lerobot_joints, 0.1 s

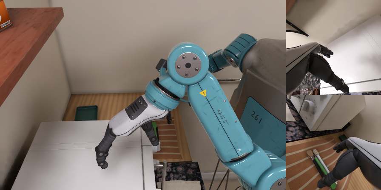R joints -37 46 15 141 26 -61 30, 302 -341 991, 6 -1 -100, 100 1 6, 96, tips 16 -12 123, 21 105 124, 4 106 126. L joints 81 -12 -31 74 13 -115 36, 549 -4 1317, 0 0 -100, -100 0 0, 96, tips 15 12 123, 21 -106 124, 4 -106 125. Torso joints 440. Base. Camera 652 301 1704, -32 -73 -60, -92 40 0
{"right_j1.pos": -36.7, "right_j2.pos": 46.2, "right_j3.pos": 15.0, "right_j4.pos": 141.0, "right_j5.pos": 25.8, "right_j6.pos": -61.4, "right_j7.pos": 29.8, "right_grip.pos": 100, "right_thumb_x.pos": 15.6, "right_thumb_y.pos": -11.8, "right_thumb_z.pos": 122.8, "right_index_x.pos": 21.1, "right_index_y.pos": 105.4, "right_index_z.pos": 124.2, "right_middle_x.pos": 4.5, "right_middle_y.pos": 106.3, "right_middle_z.pos": 125.7, "left_j1.pos": 81.3, "left_j2.pos": -12.2, "left_j3.pos": -30.5, "left_j4.pos": 73.6, "left_j5.pos": 12.9, "left_j6.pos": -115.0, "left_j7.pos": 36.3, "left_grip.pos": 100, "left_thumb_x.pos": 15.1, "left_thumb_y.pos": 12.0, "left_thumb_z.pos": 123.1, "left_index_x.pos": 21.2, "left_index_y.pos": -105.6, "left_index_z.pos": 124.3, "left_middle_x.pos": 4.1, "left_middle_y.pos": -106.2, "left_middle_z.pos": 125.3, "t1.pos": 440.5, "forward.pos": 0.0, "left.pos": 0.0, "turn_left.pos": 0.0}

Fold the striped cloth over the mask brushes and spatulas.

{"right_j1.pos": -36.9, "right_j2.pos": 46.2, "right_j3.pos": 15.3, "right_j4.pos": 140.9, "right_j5.pos": 26.0, "right_j6.pos": -61.1, "right_j7.pos": 29.7, "right_grip.pos": 100, "right_thumb_x.pos": 15.7, "right_thumb_y.pos": -11.9, "right_thumb_z.pos": 122.8, "right_index_x.pos": 21.2, "right_index_y.pos": 105.6, "right_index_z.pos": 124.1, "right_middle_x.pos": 4.6, "right_middle_y.pos": 106.5, "right_middle_z.pos": 125.7, "left_j1.pos": 81.4, "left_j2.pos": -12.4, "left_j3.pos": -30.6, "left_j4.pos": 73.6, "left_j5.pos": 12.9, "left_j6.pos": -115.0, "left_j7.pos": 36.3, "left_grip.pos": 100, "left_thumb_x.pos": 15.2, "left_thumb_y.pos": 11.9, "left_thumb_z.pos": 123.1, "left_index_x.pos": 21.2, "left_index_y.pos": -105.6, "left_index_z.pos": 124.3, "left_middle_x.pos": 4.1, "left_middle_y.pos": -106.2, "left_middle_z.pos": 125.3, "t1.pos": 440.5, "forward.pos": 0.0, "left.pos": 0.0, "turn_left.pos": -1.5}
